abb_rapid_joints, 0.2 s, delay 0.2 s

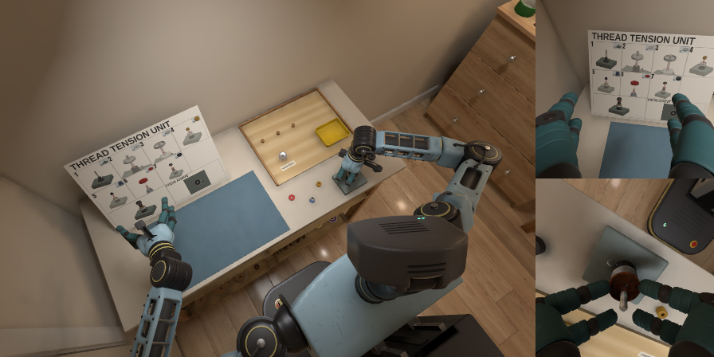R joints 44 74 -58 126 -106 87 108, 373 -283 808, 0 0 -100, -50 86 0, 27, tips 19 -21 109, 19 21 109, -19 16 106, -19 -16 107. L joints 88 104 -88 143 -143 51 -25, 480 360 1010, 88 9 -47, 11 -99 0, 112, tips 19 66 131, 19 -66 131, -19 -66 131, -19 66 131. Torso joints 625. Base. Camera 97 206 1822, 36 -21 -91, -51 -86 0
T_ROB_R: MoveAbsJ [44.4,73.9,-57.7,125.6,-106.5,86.8,108.4], vmax, fine, tool0;
T_ROB_R: g_MoveTo 26.7;
T_ROB_R: Set_thumb [18.5,-21.4,108.9];
T_ROB_R: Set_index [18.6,21.5,109.3];
T_ROB_R: Set_middle [-18.6,15.9,106.4];
T_ROB_R: Set_ring [-18.6,-16.0,106.6];
T_ROB_L: MoveAbsJ [87.7,104.4,-87.7,143.3,-142.9,51.0,-24.5], vmax, fine, tool0;
T_ROB_L: g_MoveTo 111.7;
T_ROB_L: Set_thumb [18.5,66.1,131.1];
T_ROB_L: Set_index [18.6,-66.1,131.0];
T_ROB_L: Set_middle [-18.6,-66.1,131.0];
T_ROB_L: Set_ring [-18.6,66.1,131.0];
Set_torso [625.1];
Set_base [0.0,0.0,0.0];

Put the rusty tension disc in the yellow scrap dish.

T_ROB_R: MoveAbsJ [44.8,74.3,-57.3,126.0,-105.8,87.3,108.5], vmax, fine, tool0;
T_ROB_R: g_MoveTo 12.0;
T_ROB_R: Set_thumb [18.5,-17.3,107.0];
T_ROB_R: Set_index [18.6,16.4,106.1];
T_ROB_R: Set_middle [-18.6,15.6,106.1];
T_ROB_R: Set_ring [-18.6,-16.6,106.5];
